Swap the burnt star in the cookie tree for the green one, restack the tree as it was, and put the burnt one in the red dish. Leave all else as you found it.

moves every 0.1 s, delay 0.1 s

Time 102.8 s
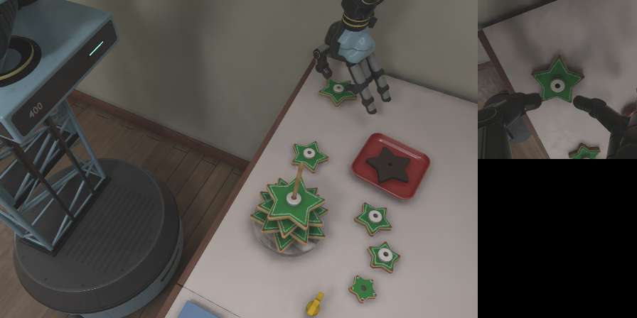C554 R565676441500600500568500427058t500460666i530625657m500541669r470625657e479531423

Rt500456506m500537506
hold
Rt500487497m500512498
hold
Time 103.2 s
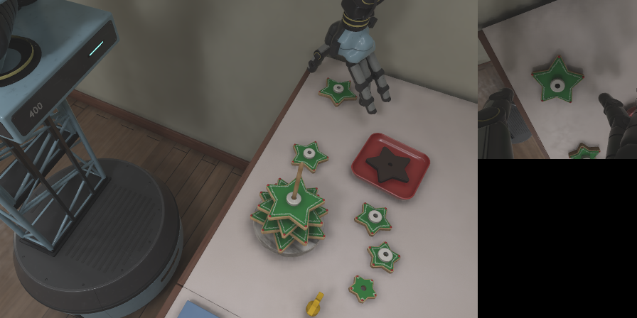C554 R565676441500600500568500427151t500410677i530625657m500585679r470625657e480531423

hold
Rt500502500m500497500
R500502500t500501501m500498501
R500503500t500505502i500497503m500492503r500497503
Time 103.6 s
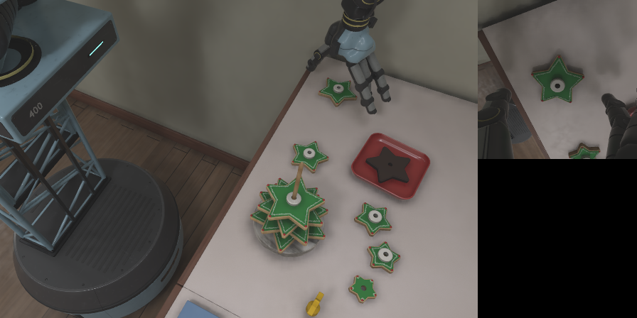C554 R565676441500600500568500427152t500409676i530625657m500587679r470625657e479531423

R500503500t500502500i500501500m500498500r500500499
R500502499t500505499i500501500m500496499
R499503499t500507499m500495498r500501499
R499503499t500509499m500492499
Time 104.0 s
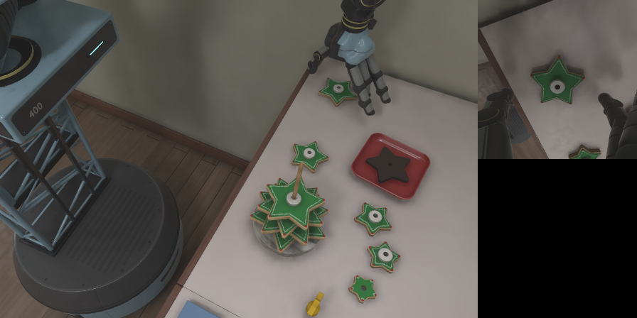C554 R565677440500600500568500427145t500414677i530625656m500582679r470621660e480531423

R500503500t500509499m500491499
R500502500t500508499m500490499
R500503500t500507500m500490500
R499503500t500507500m500495500
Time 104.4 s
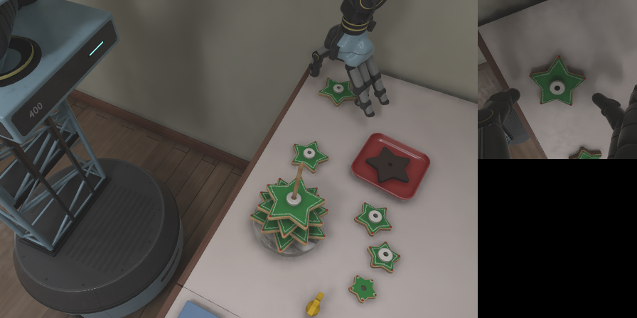C554 R565678440500600500568500427122t500424676i530623659m500570678r470622659e480532423

R500503500t500507500m500495500
R500503500t500508500m500495500
R500503500t500508499m500494500
R499503500t500508499m500492500
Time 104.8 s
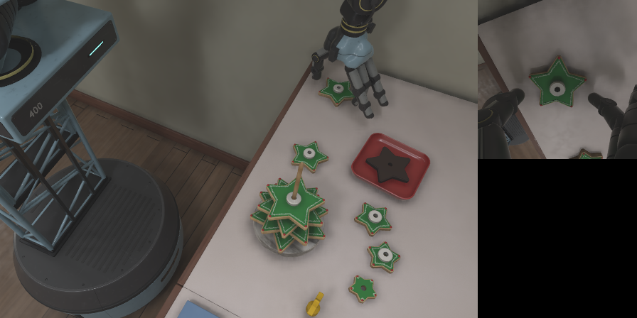C554 R565680441500600500568500427107t500432676i530623659m500563678r470622659e481533423

R499502500t500508500m500490500
R500502500t500507500m500489500
R500502500t500507500m500495500
Rt500507500m500495500
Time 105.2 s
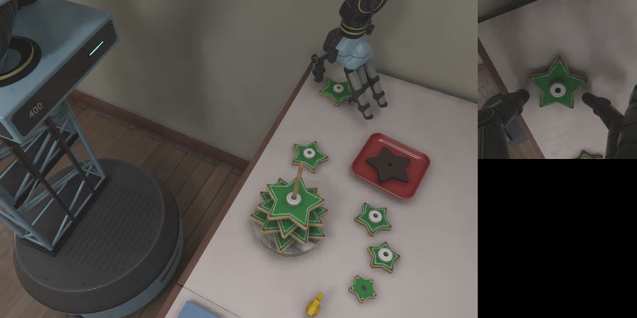C554 R565681441500600500568500427087t500441676i530623659m500552678r470622659e481533423

Rt500508500m500496500
Rt500498500m500496500r500502498
Rt500503500i500499501m500489499r500499500
Ri500502498m500499500r500502498
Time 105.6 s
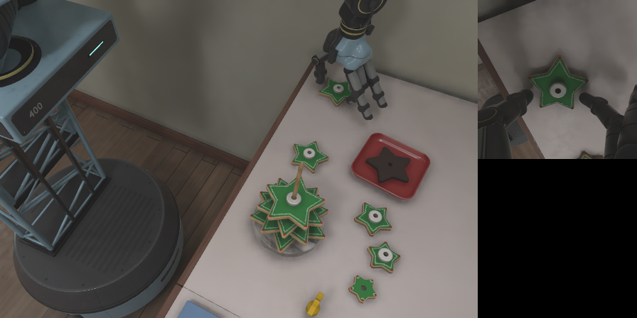C554 R565681441500600500568500427078t500446676i530623659m500548678r470622659e481533423

R500501499t500505500
R500502499t500502500i500502498m500500501
R500503499t500504500i500499500m500493500r500502498
R500502500t500503500i500503498m500499500r500504496
